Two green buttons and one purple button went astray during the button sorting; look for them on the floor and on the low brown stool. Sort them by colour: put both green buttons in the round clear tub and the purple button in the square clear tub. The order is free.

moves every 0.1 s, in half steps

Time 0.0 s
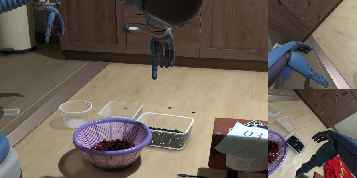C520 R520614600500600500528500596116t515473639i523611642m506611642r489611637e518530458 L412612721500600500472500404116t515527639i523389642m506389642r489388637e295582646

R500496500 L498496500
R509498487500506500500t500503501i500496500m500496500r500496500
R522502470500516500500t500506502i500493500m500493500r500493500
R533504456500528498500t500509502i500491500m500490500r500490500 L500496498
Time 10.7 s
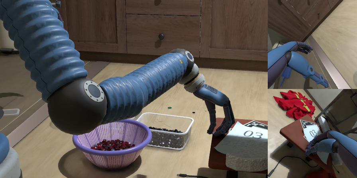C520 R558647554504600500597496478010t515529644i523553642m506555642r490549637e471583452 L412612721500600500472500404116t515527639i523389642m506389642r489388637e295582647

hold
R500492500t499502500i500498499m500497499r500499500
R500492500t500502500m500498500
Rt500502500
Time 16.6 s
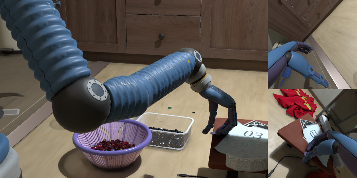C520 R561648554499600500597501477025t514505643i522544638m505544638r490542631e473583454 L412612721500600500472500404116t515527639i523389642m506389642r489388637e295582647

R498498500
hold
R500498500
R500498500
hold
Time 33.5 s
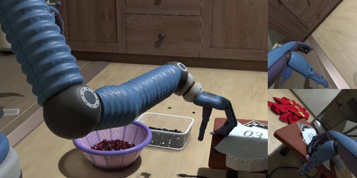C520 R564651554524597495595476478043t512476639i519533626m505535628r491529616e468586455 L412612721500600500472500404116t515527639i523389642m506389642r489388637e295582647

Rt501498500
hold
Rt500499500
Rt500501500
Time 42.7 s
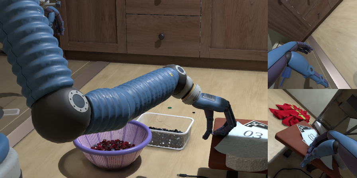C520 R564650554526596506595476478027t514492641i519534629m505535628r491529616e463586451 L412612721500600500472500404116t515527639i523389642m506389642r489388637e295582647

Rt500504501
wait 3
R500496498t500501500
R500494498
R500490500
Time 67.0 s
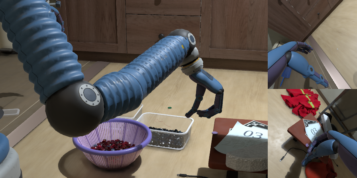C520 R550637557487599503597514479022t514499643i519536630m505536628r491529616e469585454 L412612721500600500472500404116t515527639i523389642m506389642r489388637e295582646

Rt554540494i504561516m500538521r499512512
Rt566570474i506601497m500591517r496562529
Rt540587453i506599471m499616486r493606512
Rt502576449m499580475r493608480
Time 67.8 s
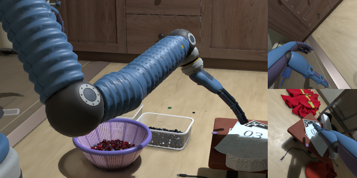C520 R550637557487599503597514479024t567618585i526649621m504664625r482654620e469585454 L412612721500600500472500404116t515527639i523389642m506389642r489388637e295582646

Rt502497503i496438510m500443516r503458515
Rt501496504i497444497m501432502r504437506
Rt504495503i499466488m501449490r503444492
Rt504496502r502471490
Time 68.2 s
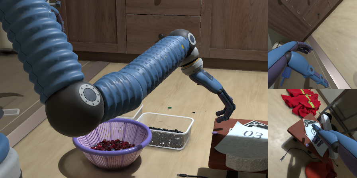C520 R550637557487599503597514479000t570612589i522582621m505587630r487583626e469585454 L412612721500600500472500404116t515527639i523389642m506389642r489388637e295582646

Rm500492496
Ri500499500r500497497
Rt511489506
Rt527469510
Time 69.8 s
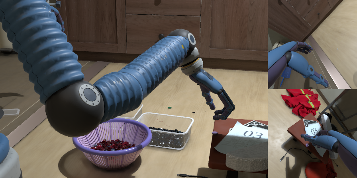C520 R550637557487599503597514479000t570567628i522580621m505583628r487577622e469585454 L412612721500600500472500404116t515527639i523389642m506389642r489388637e295582646

Rt489499505
Rt490495506
Rt490493506
Rt489497504
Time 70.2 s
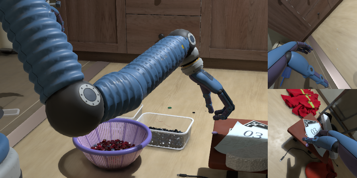C520 R550637557487599503597514479003t557564634i522580621m505583628r487577622e469585454 L412612721500600500472500404116t515527639i523389642m506389642r489388637e295582646

Rt488502503
Rt488505501
Rt488503501
Rt488498502
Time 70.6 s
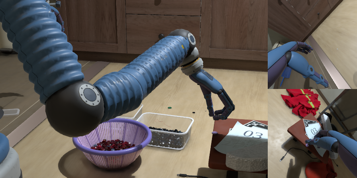C520 R550637557487599503597514479000t540567637i522580621m505583628r487577622e469585454 L412612721500600500472500404116t515527639i523389642m506389642r489388637e295582646

Rt488497503
Rt488498502
Rt488498501
Rt490499500
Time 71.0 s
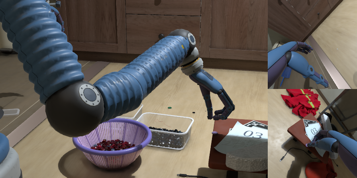C520 R550637557487599503597514479003t524564640i522580621m505583628r487577622e469585454 L412612721500600500472500404116t515527639i523389642m506389642r489388637e295582646

R500494502t498500500
R496480518t498500500
R495466538t498500500
R494454562500496500500t498500500e540502543
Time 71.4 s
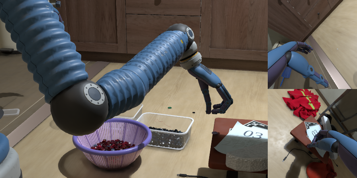C520 R549633563487599503597514479003t520564640i522580621m505583628r487577622e471585457 L412612721500600500472500404116t515527639i523389642m506389642r489388637e295582646

R492450582500490500500t499500500e551498551
R489456598500482498500
R487468604500478498500
R485480605502474498500t500501500
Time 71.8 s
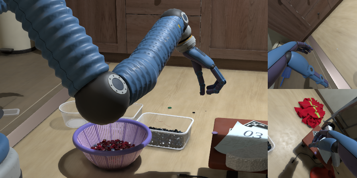C520 R547625583488599501599512492003t520564640i522580621m505583628r487577622e482585468 L412612721500600500472500404116t515527639i523389642m506389642r489388637e295582646

R485488607502472498500e546500568
R485496607502470498500e544498568
R485502607502470498500e537500569
R485506607502468498500t500501500
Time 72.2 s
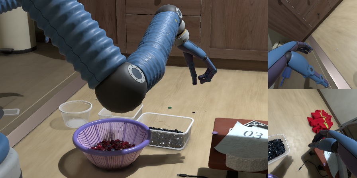C520 R544626606489599499598512514002t520565640i522580621m505583628r487577622e491584483 L412612721500600500472500404116t515527639i523389642m506389642r489388637e295582646

R483510607503466496500
R483512605505464497500
R483512605504464499500t500501500
R483512605504464499500
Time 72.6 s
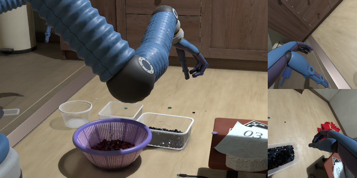C520 R541629629490599497591510539000t520567639i522580621m505583628r487577622e497585498 L412612721500600500472500404116t515527639i523389642m506389642r489388637e295582646

R483512605505464497500
R484514603505462497500
R483516605503464496500e509498579
R483520605503464496500
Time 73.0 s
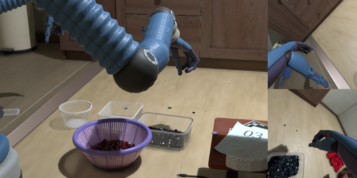C520 R538633648493600496580508560000t520567639i522580621m505583628r487577622e500584514 L412612721500600500472500404116t515527639i523389642m506389642r489388637e295582646

R483524607504464499500
R484532603504466499500t500501500
R486536601505468497500
R489542598505470497500
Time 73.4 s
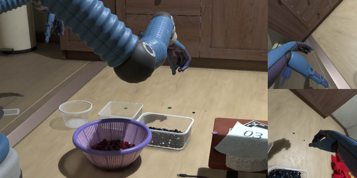C520 R535641673496600495560506580000t520568639i522580621m505583628r487577622e499584533 L412612721500600500472500404116t515527639i523389642m506389642r489388637e295582646

R489548594504472499500
R491556588502474498500
R493562586502476498500
R494570580504482499500
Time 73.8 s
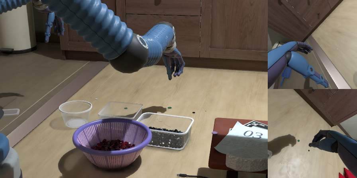C520 R534654691497600495544505589000t520568639i522580621m505583628r487577622e495584552 L412612721500600500472500404116t515527639i523389642m506389642r489388637e295582646

R494576572504488499500
R496574562502492498500
R497566555t500501500
R498550540
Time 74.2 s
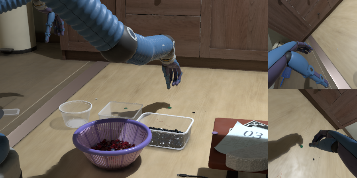C520 R534668703498600496540505592000t520568639i522580621m505583628r487577622e487582572 L412612721500600500472500404116t515527639i523389642m506389642r489388637e295582646

R496536528
R499518514t500499500
R497504505
Rt500498500
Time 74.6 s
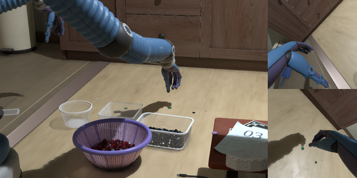C520 R534674707498600496540504592000t520567638i522580621m505583628r487577622e483580579 L412612721500600500472500404116t515527639i523389642m506389642r489388637e295582646

Rt500498501
R498498498t500497501 L500498498e509510494
R497514493e486522507 L499514496e535554458
R498534489498500500500t500499500e478550506 L499534494498500500500e564600423
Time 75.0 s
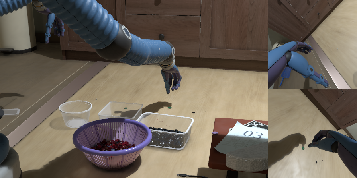C520 R534676706498600497540504591003t520564639i522580621m505583628r487577622e483582579 L412614720500600499472499404116t515527639i523389642m506389642r489388637e298586643

R495542493e476568505 L499542496e581616412
R499520504e480558506 L498522502e585596421
R504484513502500498500e484528511 L499490506504500501500e578556434
R504472511t500499500e487502516 L499476506e553518460
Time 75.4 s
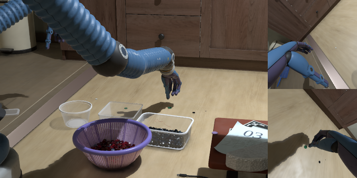C520 R534681707498600496540504591002t520565639i522580621m505583628r487577622e479594578 L412619721500600499472499404116t515527639i523389642m506389642r489388637e314606626

Rt500499500e491492515
hold
Rt499499500
Ri501499501
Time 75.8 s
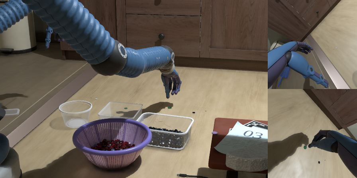C520 R534680707498600496540504592004t520563639i522580621m505583628r487577622e479594579 L412618721500600499472499404116t515527639i523389642m506389642r489388637e316606624

Ri500499501
Ri499499501
Ri499499501 L500498500
hold
Ri500499501
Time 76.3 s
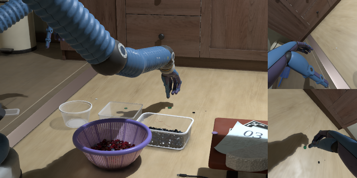C520 R534680707498600496540504592004t519562639i522578622m505583628r487577622e479594579 L412618721500600500472500404116t515527639i523389642m506389642r489388637e316606624

hold
Ri500499501
hold
Ri500499501
hold
Ri500499501
hold
Ri500500501r501499501
Rr500499501
Ri500501501
Rr499499501
hold
Ri500501501r500499501
Rr500499501
hold
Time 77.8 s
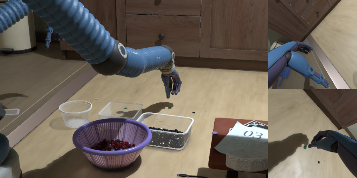C520 R534680707498600496540504592004t519562639i522579627m505583628r487575624e479594579 L412618721500600500472500404116t515527639i523389642m506389642r489388637e316606624

Ri500501501r500499501
hold
Rr500499501
Ri500501501
Rr500499501
hold
Ri500501501r500499501
hold
Rr500499501
Ri500501501
Ri501499501r500499501
hold
Ri501499501r500499501
Ri501499501
hold
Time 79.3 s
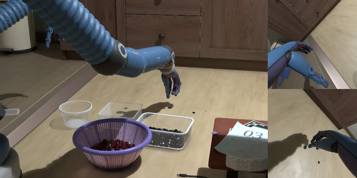C520 R534680707498600496540504592005t519562639i523581631m505583628r487572628e479594579 L412618721500600500472500404116t515527639i523389642m506389642r489388637e316606624

Rr501499501
Ri500499501
hold
Rr500499501
Ri500499501
Rr500499501
Rr500499501
Ri500499501
Rr500499501
hold
Ri500499501r500499501
hold
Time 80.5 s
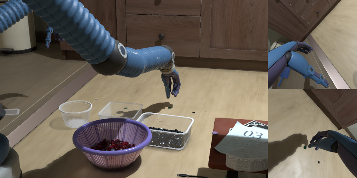C520 R534680707498600496540504592003t519562639i524577634m505583628r488568632e479594579 L412618721500600500472500404116t515527639i523389642m506389642r489388637e316606624

Rr500499501
Ri499499501
Rr500499501
hold
Rt499495502i500499501m501499501r501499501
Rt500494502r501503501
Rt501494502
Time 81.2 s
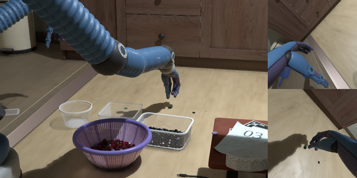C520 R534680707498600496540504592005t519560640i523576636m506583629r489567634e479594579 L412618721500600500472500404116t515527639i523389642m506389642r489388637e316606624

Rt501494502i500499501m500499501r501503501
Rt501494501m500499501r501503501
Rt500494501m500499501
Rt500494501i500499501m500499501r500503501
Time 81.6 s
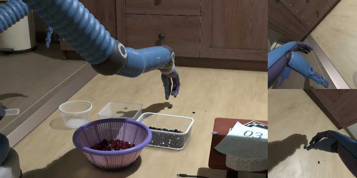C520 R534680707498600496540504592013t520551643i523575637m506582630r490572635e479594579 L412618721500600500472500404116t515527639i523389642m506389642r489388637e316606624

Rt499494501m500499501r500503501
Rt499494501m500499501r500503501
Rt499494501i500499501m500499501r500503501
Rt499494501m500499501r500503501
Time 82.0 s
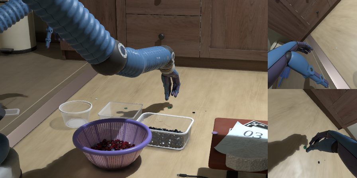C520 R534680707498600496540504592019t519543644i523574638m506580631r490576636e479594579 L412618721500600500472500404116t515527639i523389642m506389642r489388637e316606624

Rt499494500m500499501r500503501
Rt499494500i500501501m500499501r500503501
Rt497478500i500505503m500493504r500503500
R502504502502502500500t497476500i500505503m500494504r500502500
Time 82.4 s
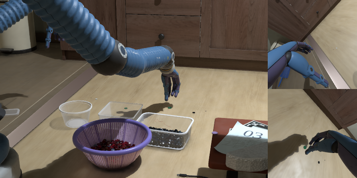C520 R534680707498600496540504592026t518536644i523574640m506579633r490579637e479594579 L412618721500600500472500404116t515527639i523389642m506389642r489388637e316606624

R502516509i500504502m500497504
R504524513500504498500m500503504
R505524515500506498500m500504504
R504524513m500505504
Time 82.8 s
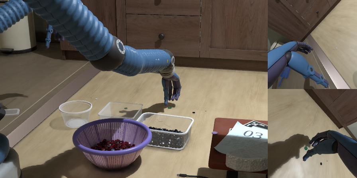C520 R535684709498600497542504591049t515514644i523579642m506576639r490581637e477591585 L412618721500600500472500404116t515527639i523389642m506389642r489388637e316606624

R502520511502504500500m500503502
R503510505
R502500502500500498500
hold
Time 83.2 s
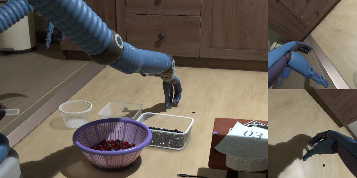C520 R536689711498600497544503590051t515514644i523579642m506580642r490581637e476588590 L412618721500600500472500404116t515527639i523389642m506389642r489388637e316606624

hold
hold
hold
R498492498
hold
